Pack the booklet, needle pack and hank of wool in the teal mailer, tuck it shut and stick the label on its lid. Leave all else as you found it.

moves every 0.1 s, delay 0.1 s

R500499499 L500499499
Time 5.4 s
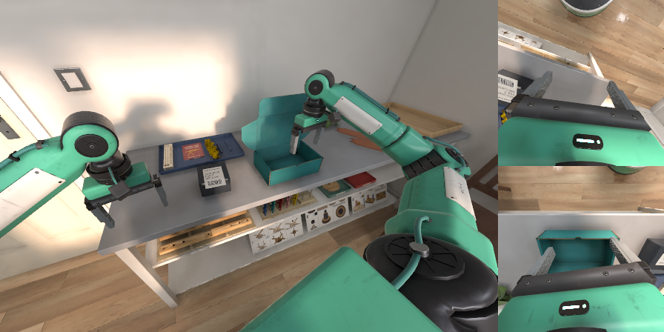C538 R551586390500600500415500447110e619570340 L431590319500600500415500447110e368574264

R500497499 L500498499
R500494498e498496501 L500494498e500496500
R499489498e499490501 L499489498e500490500
R500484498e499486501 L499485498e500486500
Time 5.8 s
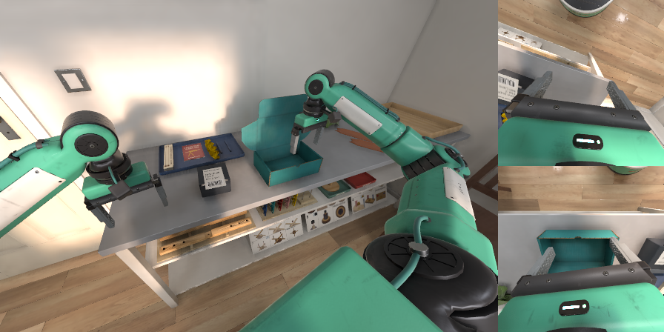C538 R551586389500600500415500447110e619571340 L431590319500600500415500447110e368575264

R500480499e498484502 L500481499e501483501
R499477499e497482503 L500477499e501479501
R500474499e497481503 L500475499e501478501
R500475498e498480502 L500476498e500478501
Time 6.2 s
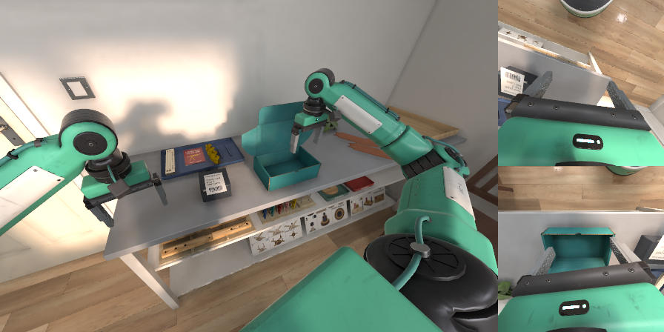C538 R551585390500600500415500447110e619571340 L431589319500600500415500447110e368575264

R500480498e498483502 L500480498e500481500
R500480498e498483502 L499481499e500482500
R499482499e498484501 L499482499e501483500
R500480499e498482502 L500480498e501482500
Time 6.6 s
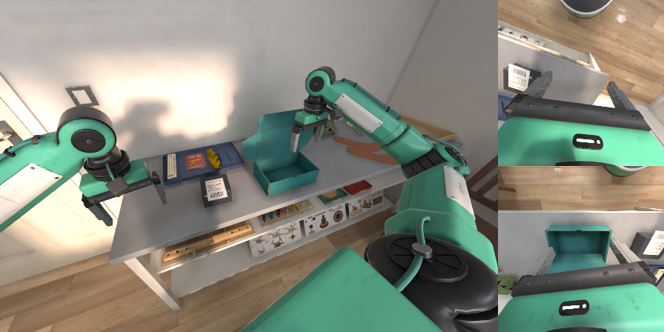C538 R551584390500600500415500447110e619570340 L431588319500600500415500447110e368574264

R500478498e498479501 L500477498e501479501
R500477498e498479501 L500478498e500479500
R499477498e498479502 L500478499e500479500
R499477499e498479502 L499477499e500478501
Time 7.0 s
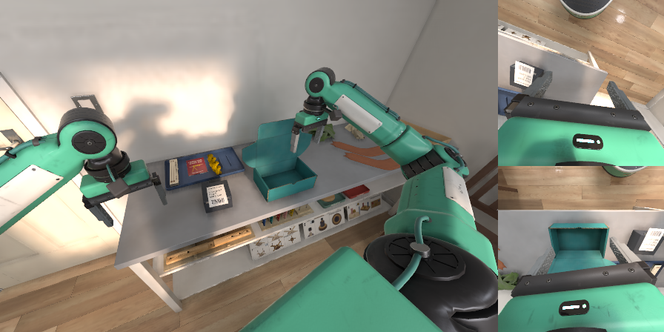C538 R551584390500600500415500447110e619571340 L431589319500600500415500447110e368575264

R500480499e498483502 L500481498e500482500
R500482498e498485501 L500483498e500484500
R500480498e498483501 L500481499e501482500
R500478498e498480501 L499479499e500480500
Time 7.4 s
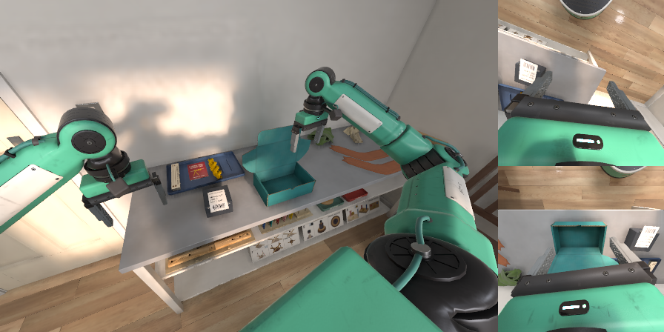C538 R551584389500600500415500447110e619571340 L431589319500600500415500447110e368574264

R500478498e498480502 L499478498e500479500
R499480498e498482502 L500480498e500481500
R499480499e498482502 L500480499e501481501
R500480499e498482502 L500480499e501481501
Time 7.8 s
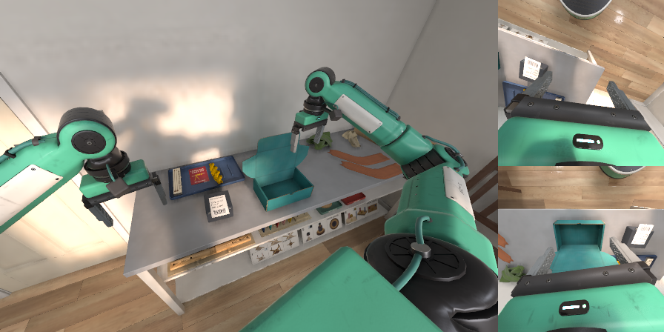C538 R551584389500600500415500447110e619571340 L431589319500600500415500447110e368574264

R500479498e498483502 L500480498e500482500
R500480498e498483502 L500481498e500483500
R500481498e498484502 L499481498e500483500
R500484498e498486501 L499484498e500485500
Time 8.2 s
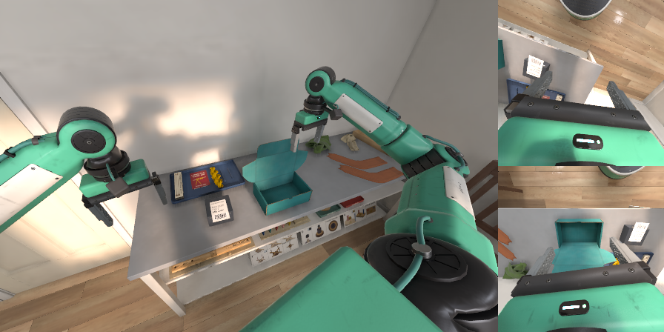C538 R551584390500600500415500447110e619570340 L431588319500600500415500447110e368574264

R499487498e500484500 L500488499e500486499
R499493498e501489499 L500493499
R500497499
hold
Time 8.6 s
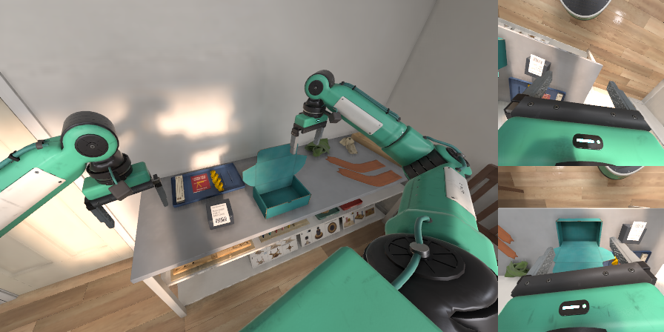C538 R551586389500600500415500447110e619569339 L431591319500600500415500447110e368574263

hold
L500499498
hold
B502498497
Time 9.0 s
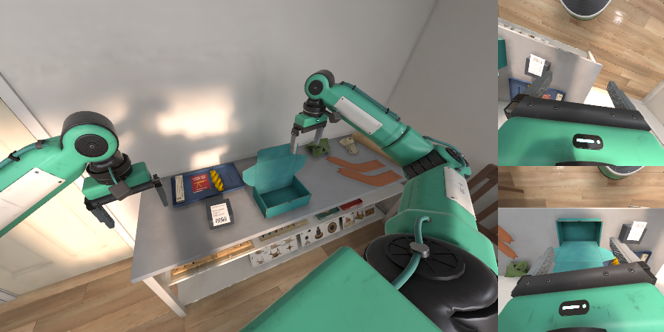C538 R551586390500600500415500447110e619569339 L431590319500600500415500447110e368574263

B509493487
B520485472
B530477458
B538470448
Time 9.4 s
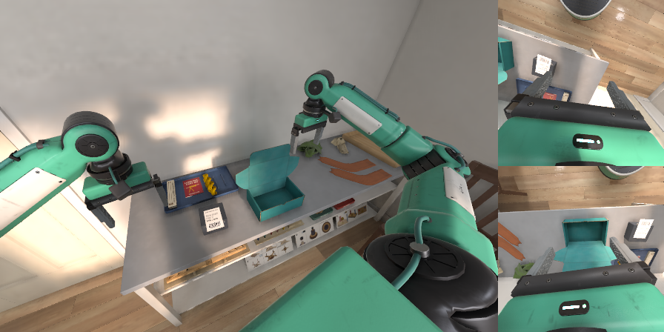C537 R551585391500600500415501447110e618570342 L431590320500600500415500447110e368574262

B544464439
B545462435
B545462434
B542465439
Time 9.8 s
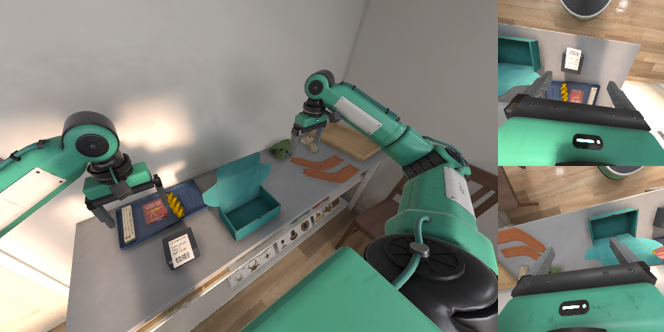C538 R551586390500600500415500447110e616569338 L432591319500600499415500447110e367574256

B538469446
B531475456
B521484470
B511492484
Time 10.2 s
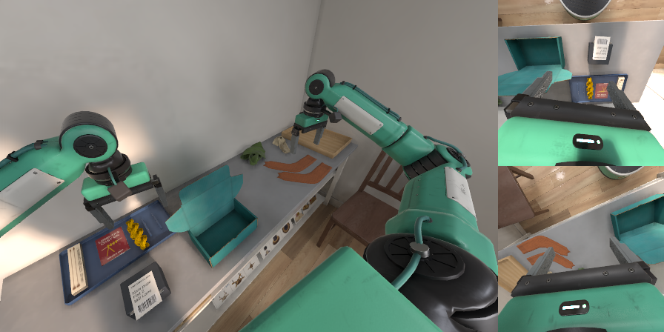C538 R551586389500600499415500447110e618569337 L431591318500600499415499447110e366574258

hold
hold
hold
hold
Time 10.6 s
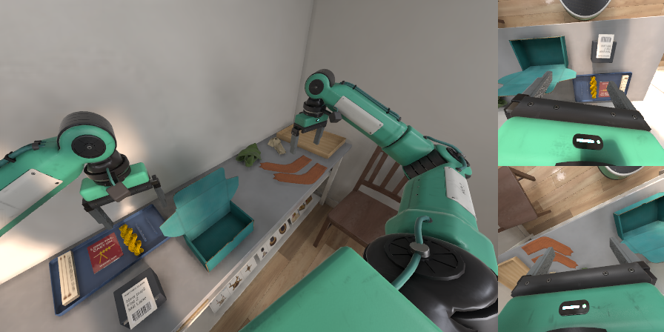C538 R551585389500600500415500447110e620569340 L431590319500600500415500447110e367574264

hold
hold
hold
hold
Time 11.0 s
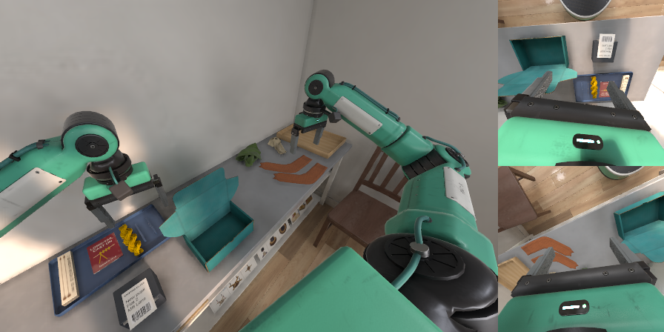C538 R551586389500600499415500447110e619569339 L431590319500600500415500447110e368574263

hold
R499505501e499499501 L500509497e496497496
R498512505e499498501 L499521495500499500500e491495490
R495520509e497502503 L497534492500498500500e487493484
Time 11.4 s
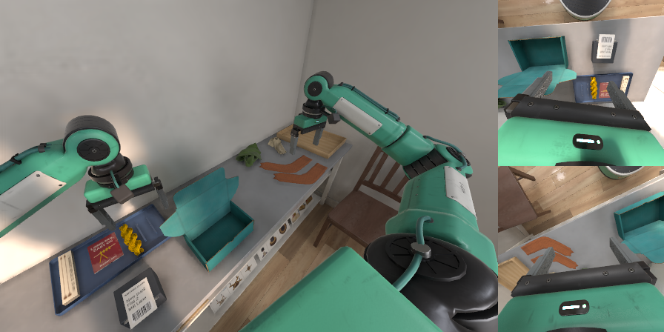C538 R551588390500600500415500447110e619569339 L431593319500600500415500447110e367573262

R493527512 L496544489500498500500e485492481
R491533514 L496549489500498500500e489506483
R491535515 L496550490501498499500e494520485
R491535515 L495550491501497499500
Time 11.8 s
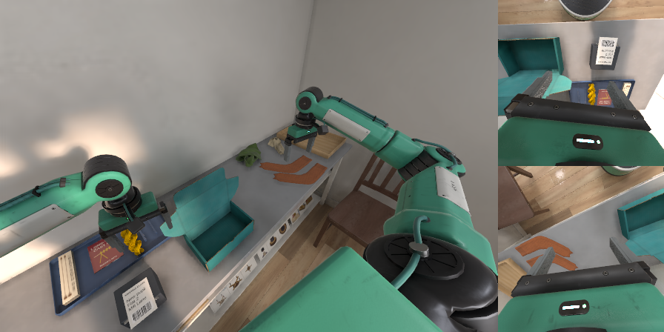C538 R548601397500600499415500447110e618571341 L430614315500600500417499444110e361573255

R491534516 L493549492500497500500
R491533515 L487547495500498500500
R492534514 L478547498500497500500
R493532513 L471541502501497500500
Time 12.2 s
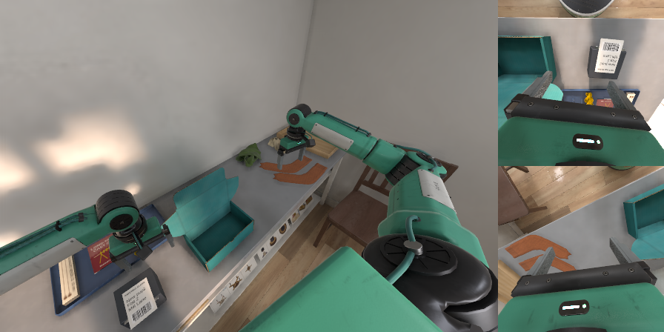C538 R544617404500600499415500447110e613577343 L425636313500600500420500441110e360584248

R494529512 L465534507501497500500
R495521509 L460527511500497500500
R497513505 L456522514500498500500
R499506502 L453517516501498500500
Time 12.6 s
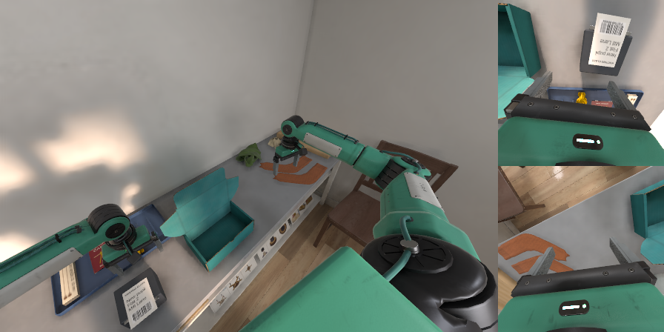C538 R541629409500600499415500447110e609582345 L409651317500600499422500437110e358590240

L450514517501497501500
R499498498 L451512518
L452511518500498500500
L454510517501497500500
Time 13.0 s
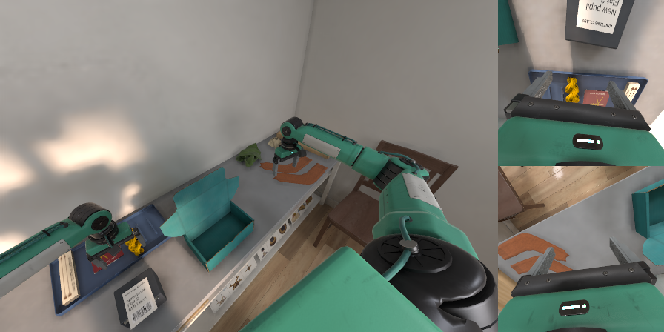C538 R541630410500600500415500447110e609583346 L387658325500600500424500435110e357591237

L454510517501497500500
L453510517
L452510518501498501500
L452509519501497501500
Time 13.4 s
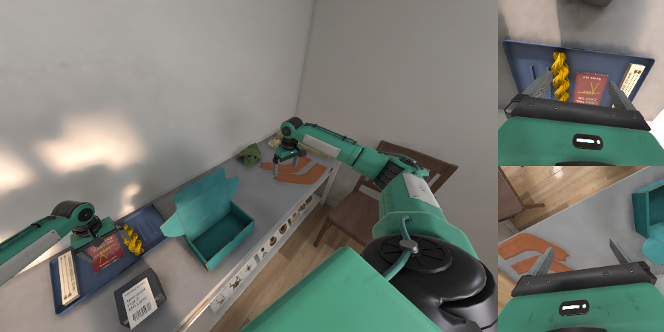C538 R541630410500600500415500447110e609583346 L366663333501600500427500432110e358592240

L453511519
L459519516500498501500
L468526512
L482526506501499501500e518507523
